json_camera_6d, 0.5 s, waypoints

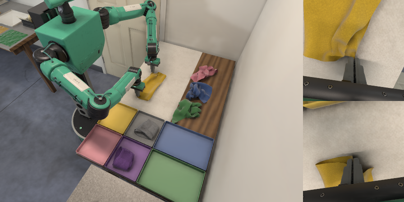R -99 -47 1287, 4 63 78, -91 -30 29, 2. L 10 -246 1439, 3 63 78, -91 -31 29, 2. Base. Camera 1013, 0 -61 -79
{"right": {"position": [-0.099, -0.047, 1.287], "rotation": [-0.420, 0.718, -0.555, -0.906, -0.305, 0.293], "gripper": 0.002}, "left": {"position": [0.010, -0.246, 1.439], "rotation": [-0.422, 0.713, -0.560, -0.906, -0.310, 0.288], "gripper": 0.002}, "base": [0.000, 0.000, 0.000]}

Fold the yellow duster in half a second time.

{"right": {"position": [-0.074, -0.067, 1.241], "rotation": [-0.420, 0.716, -0.558, -0.907, -0.332, 0.258], "gripper": 0.000}, "left": {"position": [0.036, -0.263, 1.394], "rotation": [-0.423, 0.717, -0.555, -0.906, -0.335, 0.258], "gripper": 0.003}, "base": [0.000, 0.000, 0.000]}
